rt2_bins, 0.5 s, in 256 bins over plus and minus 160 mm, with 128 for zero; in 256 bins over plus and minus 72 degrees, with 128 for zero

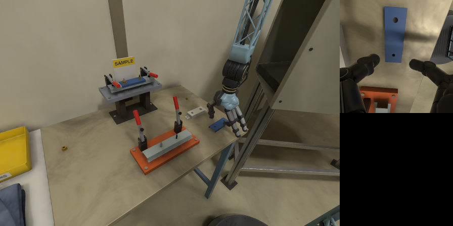R 481 -249 60, 0 -1 -100, -97 23 0, 59, tips 0 -47 173, 30 124 157, 0 36 162, -30 125 157. Base. Camera 334 421 583, 45 -65 -62, -80 -60 5

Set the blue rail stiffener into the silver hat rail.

0 126 105 109 128 129 127 171 128 132 122 128 128 129 128 128 127 128 128 128 128 128 128
